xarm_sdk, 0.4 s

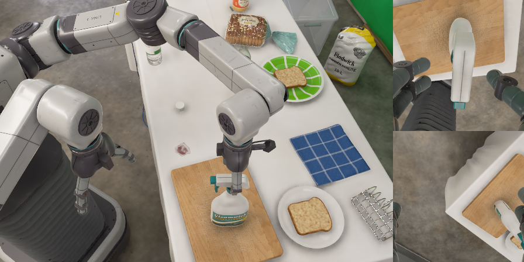R 486 64 375, 0 0 -100, 0 100 0, 126, tips 0 -75 146, 12 74 147, -12 74 147. L 694 259 298, 0 0 -100, 57 -82 0, 63, tips 0 41 146, 12 -39 147, -12 -39 147. Camera 843 -110 1046, -32 47 -82, 84 54 -2
right.set_servo_cartesian([485.8, 64.2, 374.6, -179.9, -0.1, -179.9])
right.set_gripper_position(850)
right.move_thumb(0.0, -74.9, 145.6)
right.move_index(11.5, 73.6, 146.7)
right.move_middle(-11.5, 73.6, 146.7)
left.set_servo_cartesian([694.1, 259.2, 298.3, 179.9, 0.1, 35.0])
left.set_gripper_position(424)
left.move_thumb(0.0, 40.6, 145.6)
left.move_index(11.5, -39.2, 146.8)
left.move_middle(-11.5, -39.4, 147.0)

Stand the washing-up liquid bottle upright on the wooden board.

right.set_servo_cartesian([485.4, 64.0, 374.8, -179.9, -0.1, -179.9])
left.set_servo_cartesian([669.4, 269.0, 336.8, 180.3, -0.1, 38.5])
left.set_gripper_position(425)
left.move_thumb(0.0, 41.0, 145.9)
left.move_index(11.5, -39.0, 146.9)
left.move_middle(-11.5, -39.8, 147.0)
